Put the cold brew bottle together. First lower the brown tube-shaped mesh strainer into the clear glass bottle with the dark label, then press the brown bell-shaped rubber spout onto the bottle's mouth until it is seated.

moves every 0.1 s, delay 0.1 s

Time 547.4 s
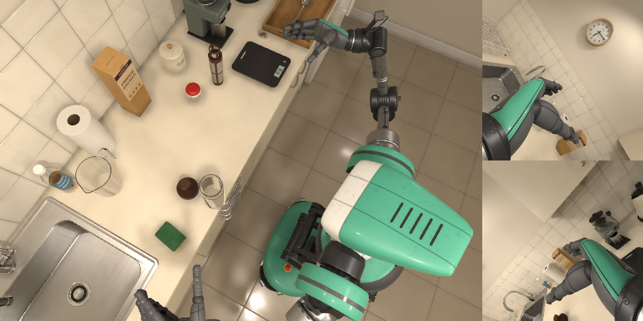C571 R540676401415508449448498586096t515488623i521606624m504606625r487607622l472604602e632750402 L465662245459492591591499541096t515512623i521394624m504394625r487393622l472396602e510746183

hold
Rm500498500
Ri498500500m500481499r500489501l500498501
Ri496500500m500456485r500458494l502476507
Ri495500500m502444462r502436467l506446496
Rm502457456r503448447l507438468
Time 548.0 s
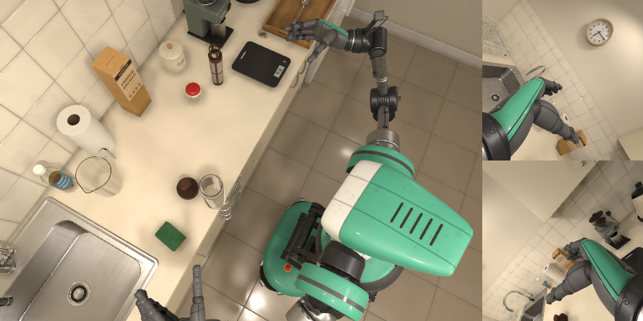C571 R540676401415508449448498586087t515488623i518605624m504574618r487579621l473591608e632750402 L465662245459492591591499541096t515512623i521394624m504394625r487393622l472396602e510746183

Ri498500500m502481468r502476454l504461454
Rm501495486r501496475l501488464
Rm500499494r500500493l500500483
Ri499499500m500500495r500500496l501500495
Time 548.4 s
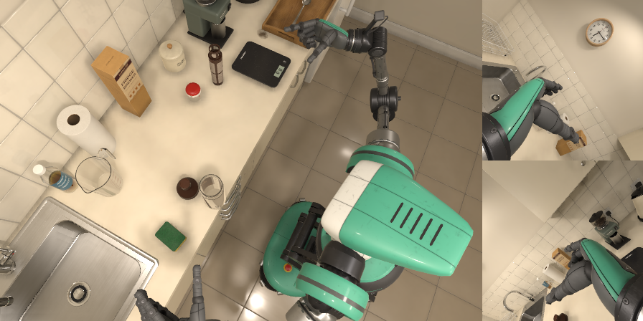C571 R540676401415508449448498586072t515488623i516605624m506543579r490540569l478539564e632750402 L465662245459492591591499541096t515512623i521394624m504394625r487393622l472396602e510746183

R496504503500501499500t500506501i499494501r500500498l501500497
R490510509501502497500t500511501i500489501
R483517515501504496500t500508501i500492501
R478522520502506495500t500506500i500494500
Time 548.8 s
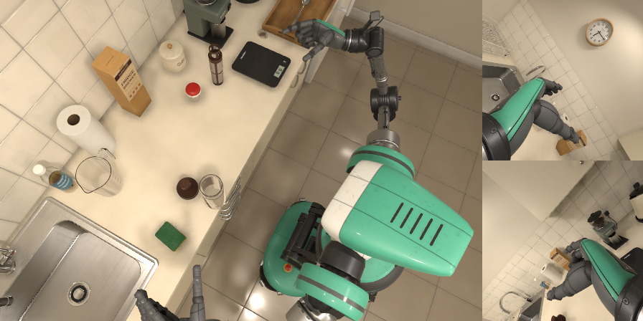C571 R537678403414510450450498586060t515496624i515596625m506544574r490540566l479539560e632750402 L465662245459492591591499541096t515512623i521394624m504394625r487393622l472396602e510746183

R473527523502507493500i500497500l500500499
R470529526502508492500t500510501i500490501m500500498r500500499l500500498
R470528525502508492500t500503500i500499500m501500500r500501500l500500499
R474525521502507494500t500501500m500500501
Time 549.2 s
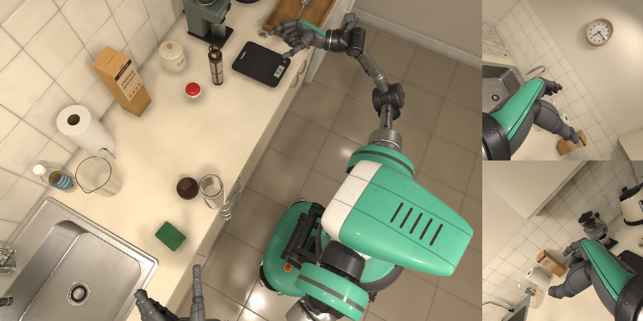C571 R526689413411520459458500591049t515502625i515589626m506544573r490540566l478539559e634747402 L465662245459492591591499541096t515512623i521394624m504394625r487393622l472396602e510746183

R478522519502506495500m500500501r500500501l500500501e506478500
R477523521502506494500e489495504
R473526525502508493500e469511508
R467530526502508492500
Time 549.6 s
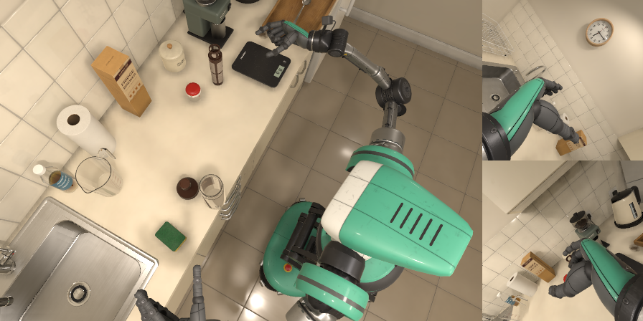C571 R517699421410528467466501594051t515502624i515592625m506544574r490540566l478539560e635740402 L465662245459492591591499541096t515512623i521394624m504394625r487393622l472396602e510746183

R464534526502509492500
R465532526502509492500
R467531526502509492500 L501499499
R469529525502508492500e467505500
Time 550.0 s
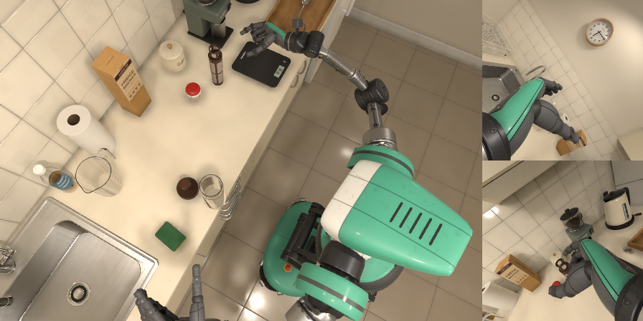C571 R503712433411539478477502597051t515502624i515592625m506544574r490540566l478539560e619747405 L465662246459493591591499541096t515512623i521394624m504394625r487393622l472396602e510746183

R471527523503507493500
R475523520502507494500
R478522518502506495500
R481518515501505496500
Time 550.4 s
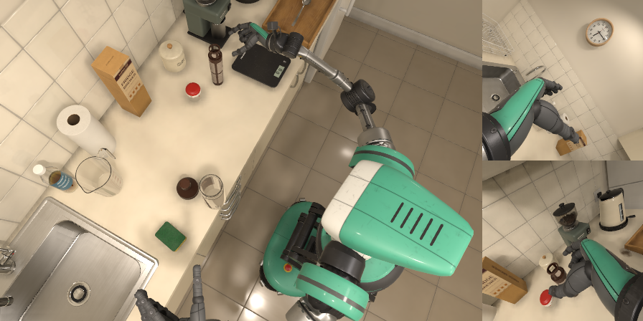C571 R492723442413548487486501599051t515502624i515592625m506544574r490540566l478539560e607748404 L465662245459493591591499541096t515512623i521394624m504394625r487393622l472396602e510746183

R484515513
R490510509
R496505505
hold
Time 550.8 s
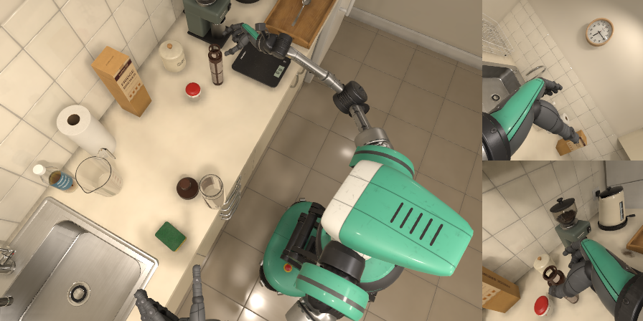C571 R486729447414550490489500599051t515502624i515592625m506544574r490540566l478539560e600749403 L465662245459493591591499541096t515512623i521394624m504394625r487393622l472396602e510746183

hold
hold
R493504497t500503500i500496500
R485509495t500508500i500491500
R480512494t500512500i500488500
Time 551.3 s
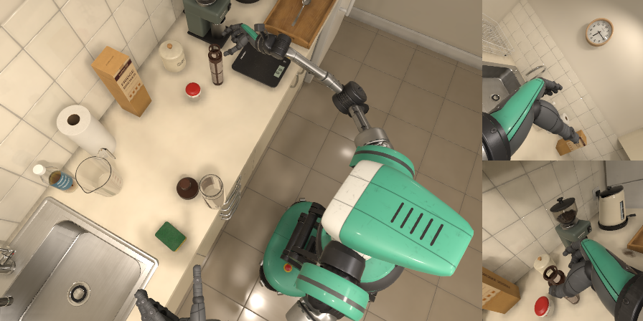C571 R485730446414550490489500599049t515503624i515590625m506544574r490540566l478539560e599750403 L465662245459492591591499541096t515512623i521394624m504394625r487393622l472396602e510746183

R480511496t500503500i500496500r500500499
R483509497t500509500i501492500m500500498r500500498l501500498
R487507497t500502500i500498500m500499500r500500499l501500500
R493504499t500503500m500500501r500500501
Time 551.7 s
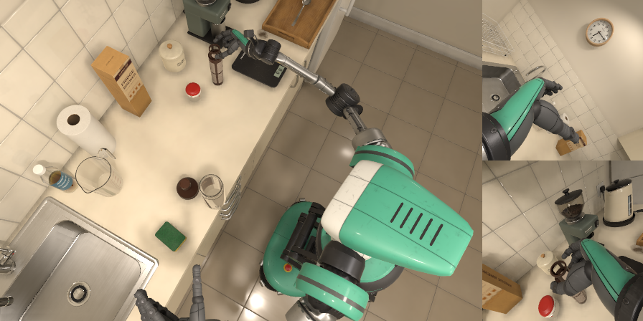C571 R477734445414550490489500599035t515512625i515580625m506544573r490540565l479539559e594751401 L465662245459493591591499541096t515512623i521394624m504394625r487393622l472396602e510746183

Rt500502500i500496500m500500501r500500501
Rt500509499i500490499m500500498r500501498l500500498
Rt500503500i500498500m500500499r500501500l500499500
Rt500504500i500496500m500500501r500500501l500500501
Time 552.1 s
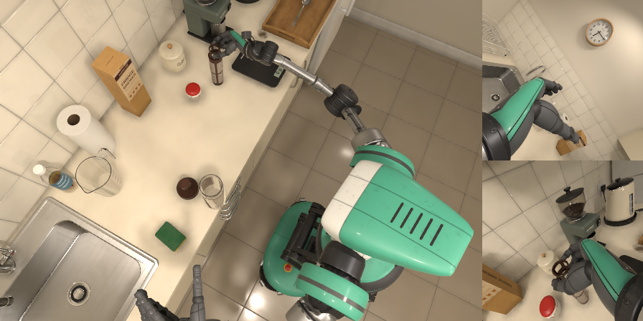C571 R476735445414550490489500599025t515518624i515573625m506543573r490540565l479539559e592751401 L465662245459492591591499541096t515512623i521394624m504394625r487393622l472396602e510746183

Rt500501500i500499500m500500501r500500501l500500501
Rt500508499i500491499m500500499r500500499l500501499
Rt501515497i502485497m500500497r500500497l501500497
Rt501516497i502484497m500500497r500500497l501500497
Rt501517496i502483496m500500497r500500497
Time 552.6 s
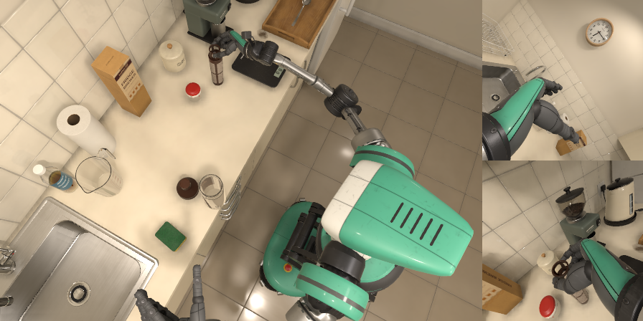C571 R476735445414550490489500599022t515520624i515571625m506543573r490541565l479539558e592751401 L465662245459492591591499541096t515512623i521394624m504394625r487393622l472396602e510746183

Rm500500497r500500497l501500497
Rm500500497r500500497
Rm500500497r500500497l500500498
Rm500500497r500500497l500500498
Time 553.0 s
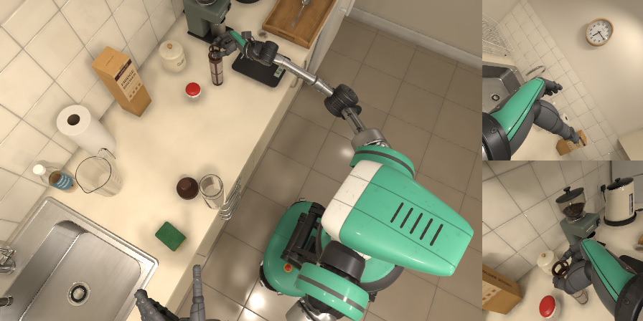C571 R476735445414550490489500599021t515521624i515570625m506543569r490540561l480539555e592751401 L465662245459492591591499541096t515512623i521394624m504394625r487393622l472396602e510746183

hold
R501495499m500500497r500501497l500501498
R500488497
R500477493
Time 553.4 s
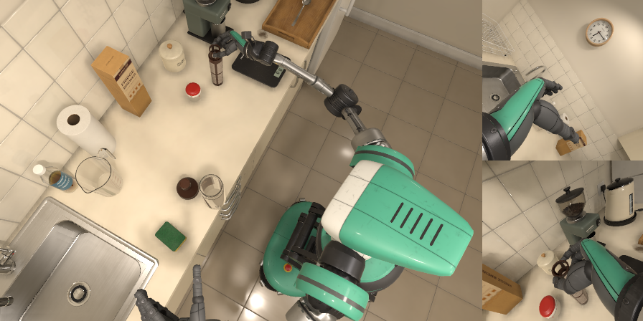C571 R476735444414550490489500599021t515521624i515570625m506543566r491540558l479539553e592751401 L465662245459492591591499541096t515512623i521394624m504394625r487393622l472396602e510746183

R500468490m500501498r499501499l500501499
R500460486500498500500
R500455481500495500500
R500452475500493500500m500501500r500502499l500501499
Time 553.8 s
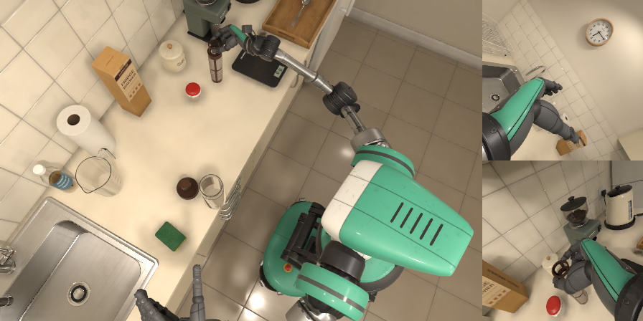C571 R476723441414550490488500599022t515521624i515570625m506544563r490542556l478541551e589746401 L465662245459492591591499541096t515512623i521394624m504394625r487393622l472396602e510746183

R500453470500492500500
R500456464500492500500
R500461459500492500500
R500465455500491500500
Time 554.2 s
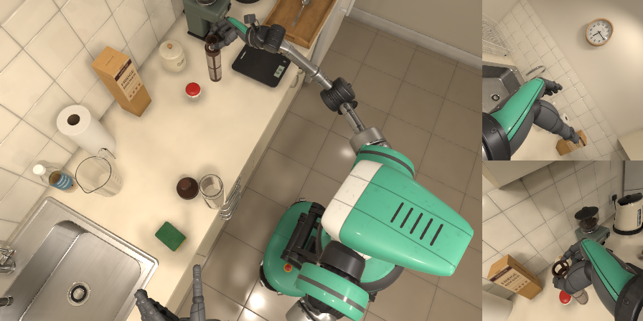C571 R476705429416550481478500598022t515521624i515570625m506545563r490543556l478542550e585738400 L465662245459492591591499541096t515512623i521394624m504394625r487393622l472396602e510746183

R500469452500491500500e487490494
R500473451500491500500
R499476448500492500500
R499479447500492500500
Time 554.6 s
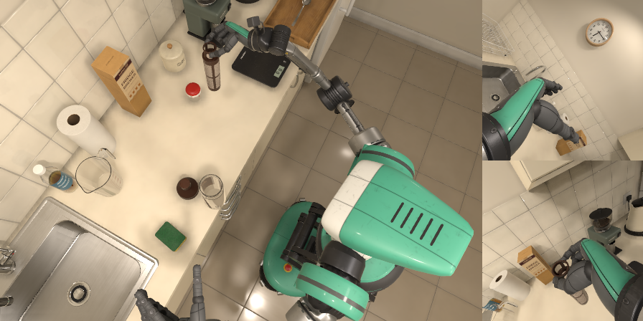C571 R476693410418550472467500594022t515521624i515570625m506545563r490543556l478542550e580734398 L465662245459492591591499541096t515512623i521394624m504394625r487393622l472396602e510746183

R500482446500491500500
R500485446500491500500
R500487445500491500500
R500489444500492500500
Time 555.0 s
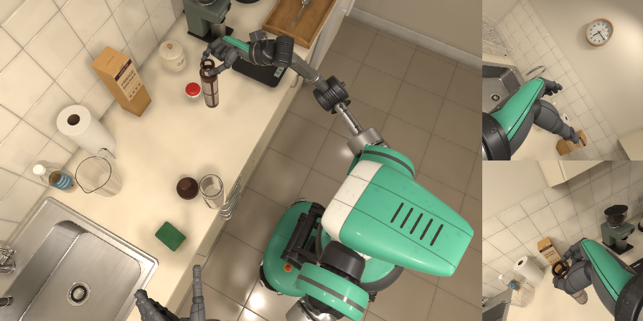C571 R477685388422550463457500590022t515521624i515570625m506545563r490543556l478542550e576730395 L465662245459492591591499541096t515512623i521394624m504394625r487393622l472396602e510746183

R500491444500491500500
R500492444500491500500e482496487
R500494444499491500500
R499495444499492500500
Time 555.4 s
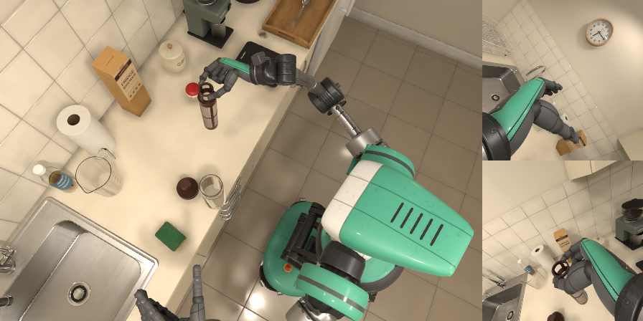C571 R477682366427550454447500585022t515521624i515570625m506545563r490543556l478542550e570727391 L465662245459492591591499541096t515512623i521394624m504394625r487393622l472396602e510746183

R499497444500492500500
R500498445500492500500
R500499447500492500500
R500498452500493500500
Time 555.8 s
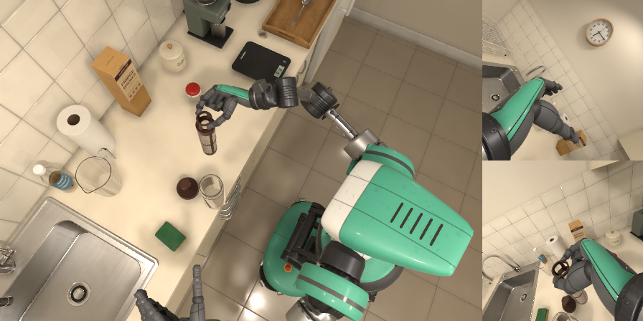C571 R477681343432550446438500578022t515521624i515570625m506545563r490543556l478542550e563725385 L465662245459492591591499541096t515512623i521394624m504394625r487393622l472396602e510746183

R500499456
R500500462500498500500e486495483
R501500467
R501500473
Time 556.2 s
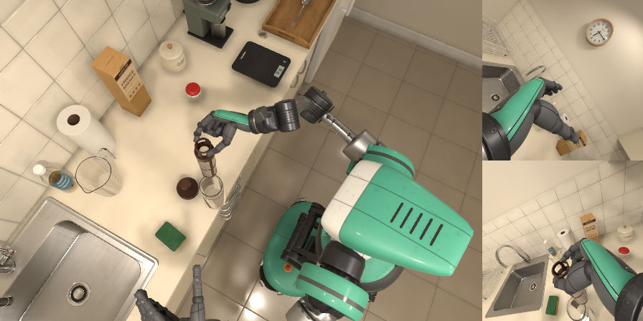C571 R477681325436550442433500574022t515521624i515570625m506545563r490543556l478542550e558722379 L465662245459492591591499541096t515512623i521394624m504394625r487393622l472396602e510746183

R501500478
R500500486e499492496
R500499493
hold
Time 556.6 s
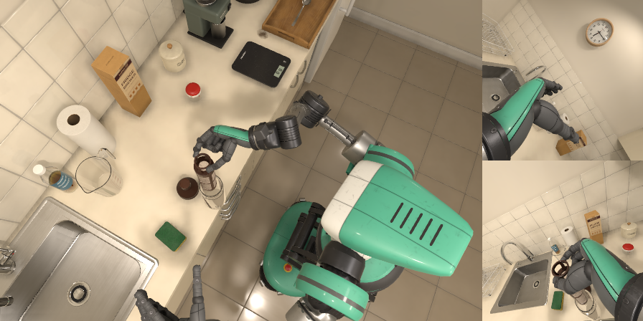C571 R477681316436550442433500574022t515521624i515570625m506545563r490543556l478542550e555720375 L465662245459492591591499541096t515512623i521394624m504394625r487393622l472396602e510746183

hold
hold
hold
hold
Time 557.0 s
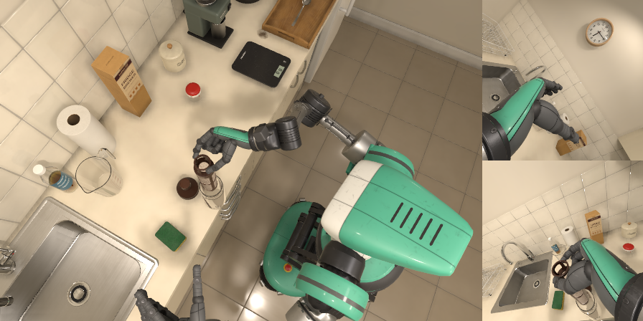C571 R477681316436550442433500574022t515521624i515570625m506545563r490543556l478542550e556719375 L465662245459492591591499541096t515512623i521394624m504394625r487393622l472396602e510746183

hold
R502500500
R503502499501500499500
R503510499
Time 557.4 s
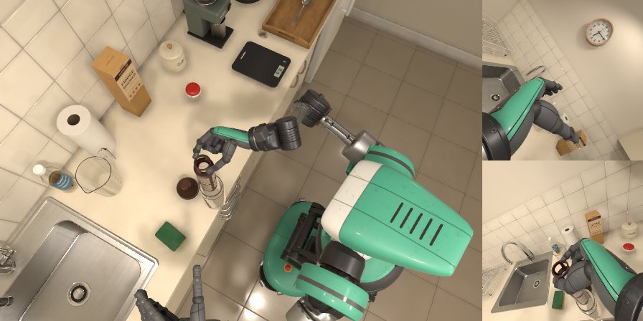C571 R477681316436550442433500574022t515521624i515570625m506545563r490543556l478542550e556719375 L465662245459492591591499541096t515512623i521394624m504394625r487393622l472396602e510746183

R502520499
R500531501
R500538501
R500544500
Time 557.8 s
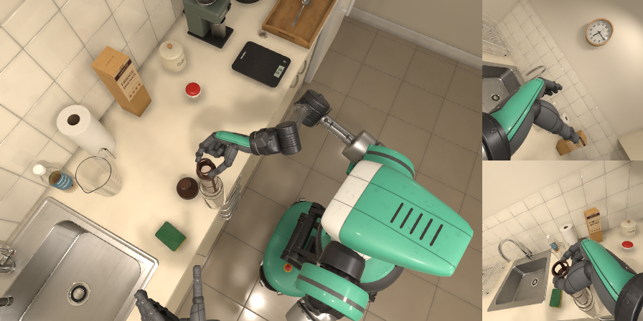C571 R478688315436551442433500574022t515521624i515570625m506545563r490543556l478542550e556723377 L465662245459492591591499541096t515512623i521394624m504394625r487393622l472396602e510746183

R501548500
R501548500e508533511
R501547500e509532509
R500543500e509528507
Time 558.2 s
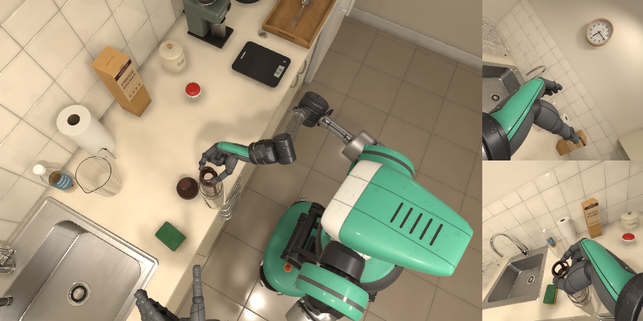C571 R478706315436551442433500574022t515521624i515570625m506545563r490543556l478542550e559735382 L465662245459492591591499541096t515512623i521394624m504394625r487393622l472396602e510746183

R500538500
R501533499
R501529500
R500524500
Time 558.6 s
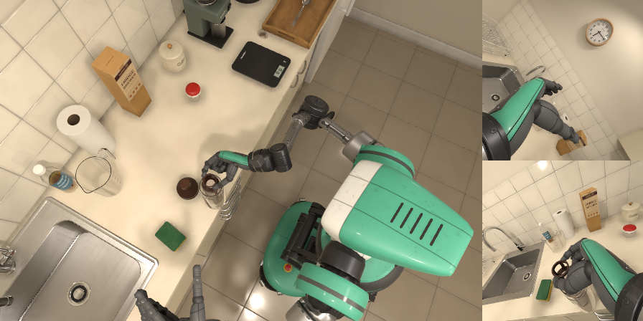C571 R478722315436551442433500574022t515521624i515570625m506545563r490543556l478542550e563745385 L465662245459493591591499541096t515512623i521394624m504394625r487393622l472396602e510746183

R500519500
R500514500
R501510500
R501506500
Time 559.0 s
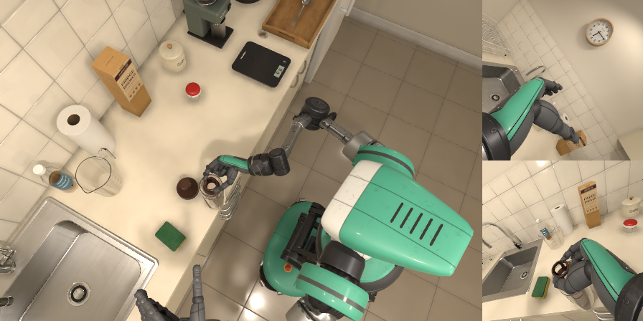C571 R478731315436551442433500574022t515521624i515570625m506545563r490543556l478542550e565750386 L465662245459492591591499541096t515512623i521394624m504394625r487393622l472396602e510746183

hold
hold
R500499500
hold
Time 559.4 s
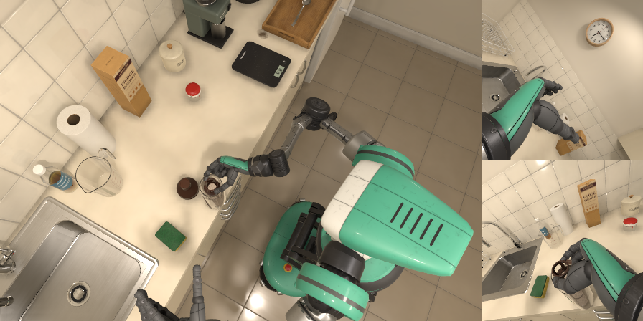C571 R478732315436551442433500574022t515521624i515570625m506545563r490543556l478542550e566751386 L465662245459492591591499541096t515512623i521394624m504394625r487393622l472396602e510746183

hold
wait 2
Li498500500m500512501r500507501l500501500
Li496500500m500543488r500533498l502518507
Li495500500m501559464r502562474l505549500
